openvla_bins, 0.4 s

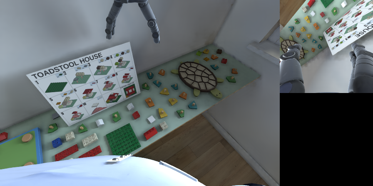R -27 -219 460, 0 57 82, -97 -18 13, 152, tips 0 -92 177, 15 90 178, -15 90 178. Base. Camera 610, 0 -58 -82

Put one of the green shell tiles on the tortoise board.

186 138 118 128 128 128 255 128 128 128 128 128 128 128 128 128 128 128 128
